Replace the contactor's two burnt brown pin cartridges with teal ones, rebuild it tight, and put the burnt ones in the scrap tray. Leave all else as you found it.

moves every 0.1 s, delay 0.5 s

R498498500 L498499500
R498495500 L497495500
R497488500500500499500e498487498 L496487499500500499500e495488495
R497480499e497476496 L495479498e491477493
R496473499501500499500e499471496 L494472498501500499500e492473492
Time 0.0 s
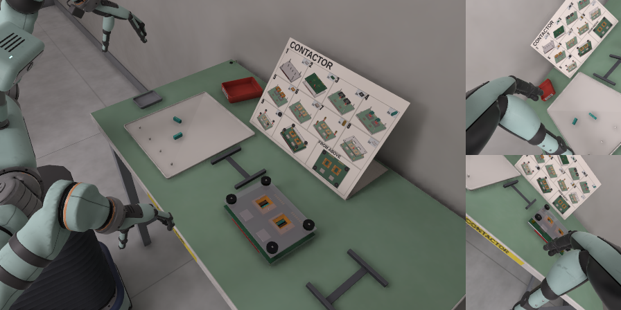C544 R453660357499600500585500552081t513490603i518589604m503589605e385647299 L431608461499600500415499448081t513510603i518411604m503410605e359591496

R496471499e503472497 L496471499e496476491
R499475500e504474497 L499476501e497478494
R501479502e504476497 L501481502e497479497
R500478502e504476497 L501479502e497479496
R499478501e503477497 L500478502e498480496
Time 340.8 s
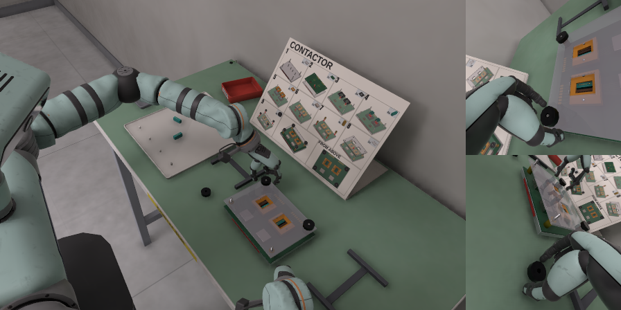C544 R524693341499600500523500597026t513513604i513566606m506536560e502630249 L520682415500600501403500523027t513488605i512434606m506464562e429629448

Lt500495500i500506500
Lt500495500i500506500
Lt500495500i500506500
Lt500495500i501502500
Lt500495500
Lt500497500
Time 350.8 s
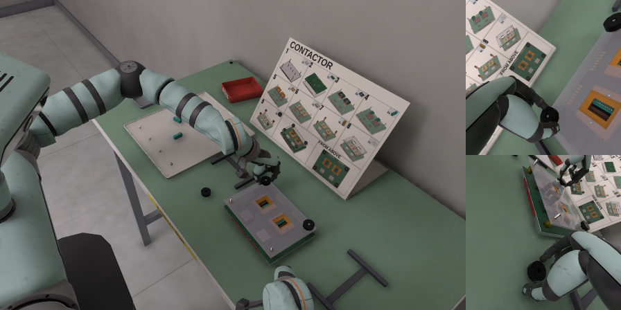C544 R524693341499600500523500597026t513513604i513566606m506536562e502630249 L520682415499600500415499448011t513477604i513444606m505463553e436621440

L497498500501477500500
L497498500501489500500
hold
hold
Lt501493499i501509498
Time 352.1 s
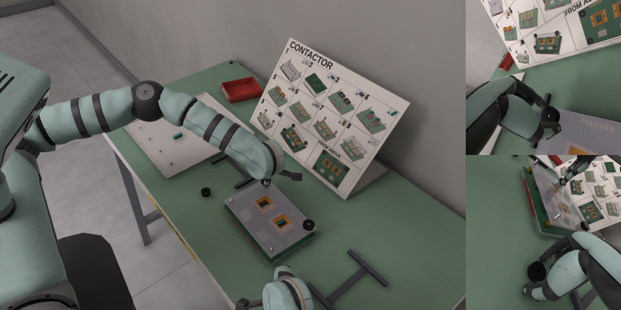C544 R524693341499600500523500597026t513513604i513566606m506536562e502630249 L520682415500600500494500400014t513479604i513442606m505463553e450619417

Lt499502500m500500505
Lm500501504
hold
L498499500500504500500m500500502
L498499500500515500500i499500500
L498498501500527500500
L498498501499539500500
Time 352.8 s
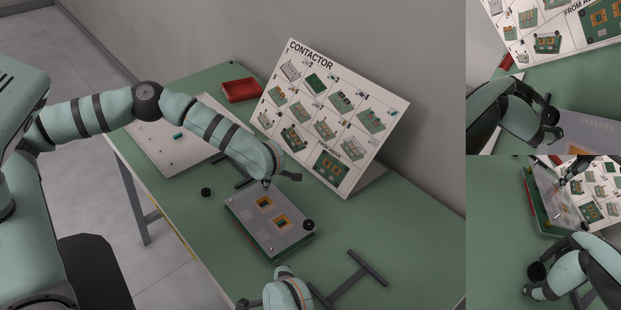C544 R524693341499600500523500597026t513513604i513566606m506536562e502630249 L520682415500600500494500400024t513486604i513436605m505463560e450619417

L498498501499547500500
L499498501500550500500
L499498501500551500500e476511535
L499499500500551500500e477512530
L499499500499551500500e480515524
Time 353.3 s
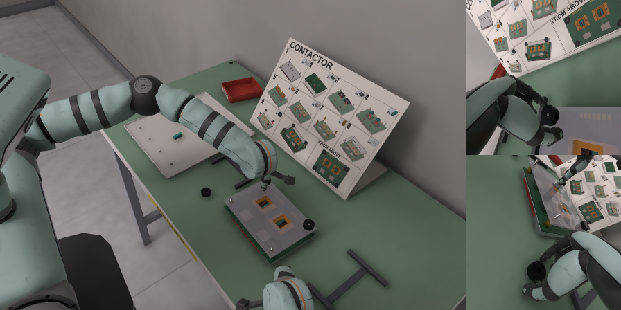C544 R524693341499600500523500597026t513513604i513566606m506536562e502630249 L520682415500600501472500404024t513486604i513435605m505463562e447618423

L498498501499550500500e484518517
L498498501499550500500
L499499501499550500500
L500499501499550500500
L499499501499550500500
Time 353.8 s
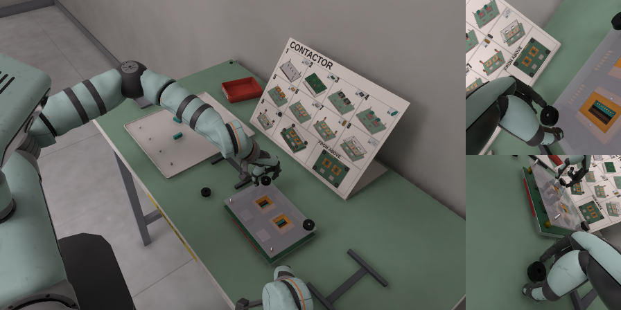C544 R524693341499600500523500597026t513513604i513566606m506536562e502631249 L520682415499600502406500466024t512486604i512435605m505463562e434622443

L498499500499547500500
L498499499499536500500
L498498499500523500500
L497498499500510500500
hold
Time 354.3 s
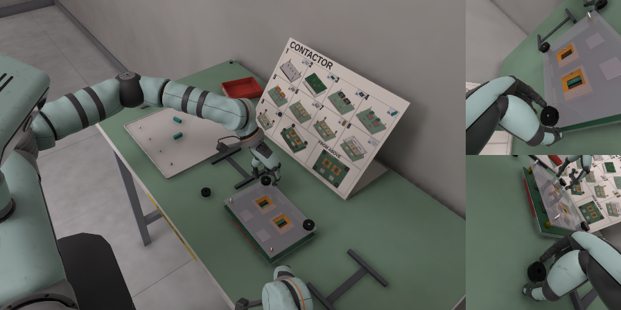C544 R524693341499600500523500597026t513513604i513566606m506536562e502631249 L520682415500600502418498558024t512486604i512435605m505463562e431634446

hold
hold
hold
hold
L498498501
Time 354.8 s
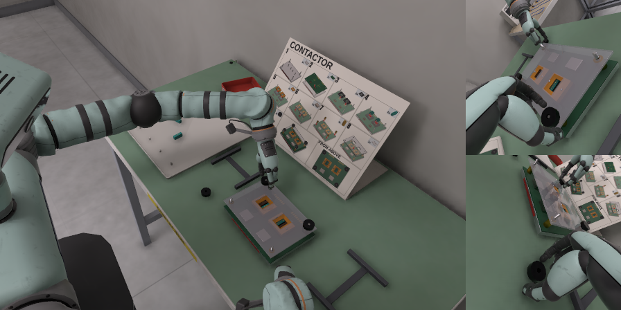C544 R524693341499600500523500597026t513513604i513566606m506536562e502630249 L520682414501600500463500593024t512486604i512435605m505463562e441638434

hold
hold
Lt500498500i500501500
Lt500495500i500504500
hold
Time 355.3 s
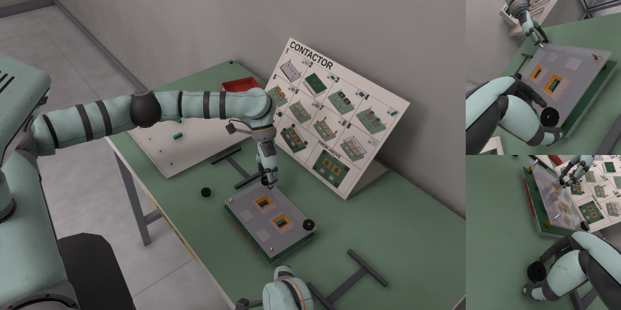C544 R524693341499600500523500597026t513513604i513566606m506536562e502630249 L520682414501600501463500593024t512486604i512435605m505463562e441638434

Lt500496500i500504500
Lt500496500i500504500
Lt500496500i500504500
Lt500496500i500504500
Lt500496500i500499500
Lt500498500i500502500
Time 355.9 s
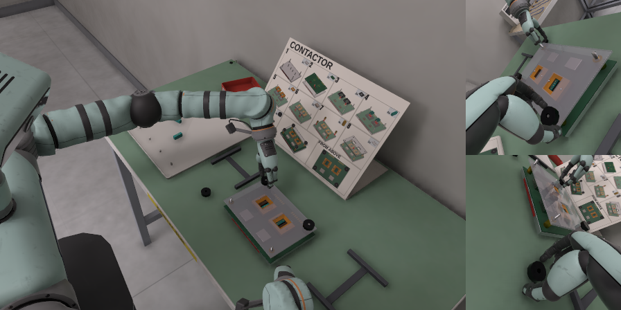C544 R524693341499600500523500597026t513513604i513566606m506536562e502630249 L520682414501600501463500593018t513482604i512439605m505463562e441637434

Lt500494498i501508498m500500498
Lt501492498i502511498m500500497
L498498500500491500500
L498498500500479500500t500491498i501510498m500500497
L497499500500466499500t500489497i501510497e478495528
L497499501500455499500t502488497i501511497m500500497
L498498501500451499500t502487497i501512497
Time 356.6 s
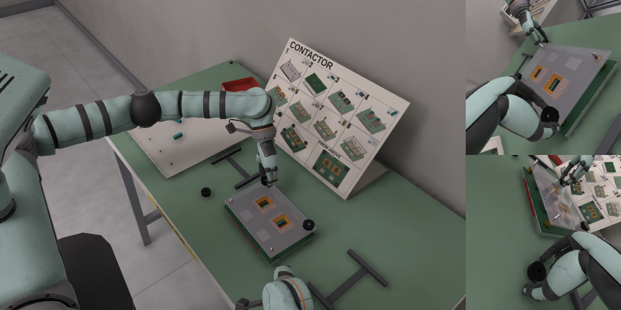C544 R524693341499600500523500597026t513513604i513566606m506536562e502630249 L520682414501600501463500593013t513478604i513442605m505463561e441638434

L498499500499450499500t503488497m500500497
L498499500499450499500
L498498500500450500500m500500498
L498498500500449500500
L498499500500449499500
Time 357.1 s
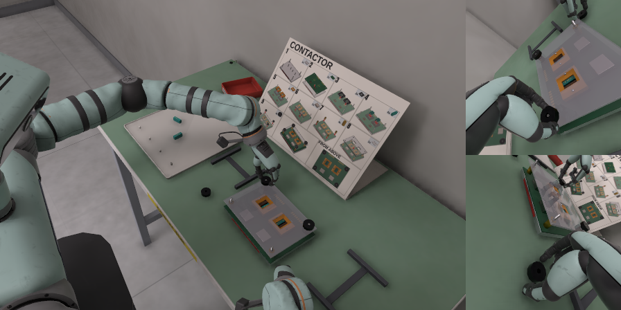C544 R524693341499600500523500597026t513513604i513566606m506536562e502630249 L520682415500600502417499556011t512476604i513443605m505463557e432634445

L498499501501450499500t502489497m500499499
L498498501501450500500e527490462
L498498501501449500500e528492456
L498498501501450500500
L498498501501459500500
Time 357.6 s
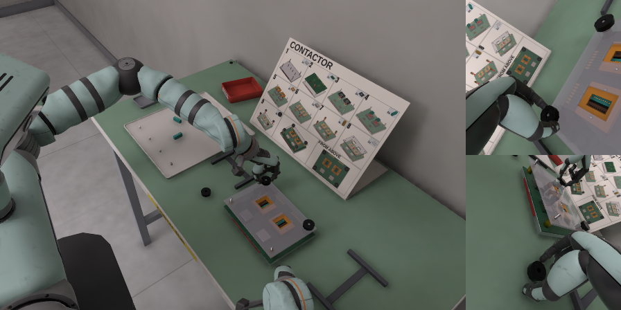C544 R524693341499600500523500597026t513513604i513566606m506536562e502630249 L520682415499600500407499464011t513476604i513442605m505463554e433620444

L498498500501471500500
L498498501500484500500
R498498501 L498498501500495500500
hold
hold
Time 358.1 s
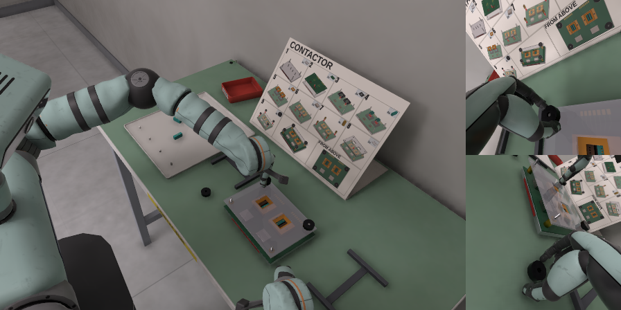C544 R524693341499600500523500597026t513513604i513566606m506536562e503631249 L520682415500600500474500403012t514477604i513444605m505462553e446616424

Lt500492498i501507498
Lt500499500i500501500
Lt500501500i500499500
Lt500501500i500498500
Lt500501500i500498500
L498499500t500502500i500497500
Lt500507500i500494500m500501503
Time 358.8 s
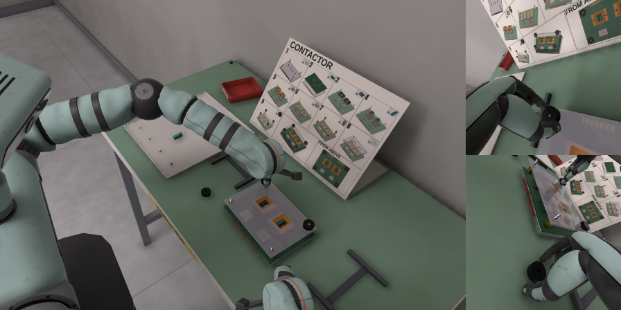C544 R524693341499600500523500597026t513513604i513566606m506536562e503631249 L520682415500600500494500400013t514478604i513444605m505462553e450617416

Lm500500505
Lt499504500i500496500m500500505
Lm500500505
L498498500500504500500m500501504
L498498500500515500500
L498498501500528500500m500500502
L498498501500540500500
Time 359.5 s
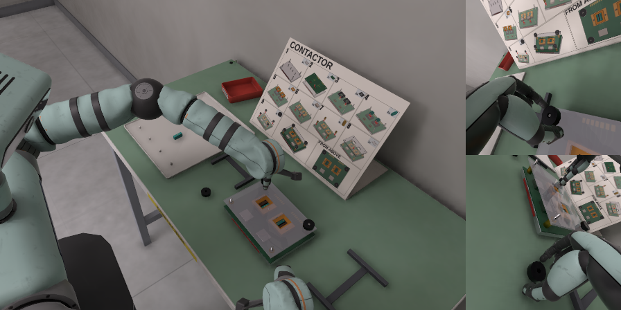C544 R524693341499600500523500597026t513513604i513566606m506536562e503631249 L520682415500600500494500400023t513486605i513437605m505463557e450617416

L498499500500547500500
L498499500499549500500
L499499500499550500500e475511536
L499499500500551500500e477512530
L499498500500551500500
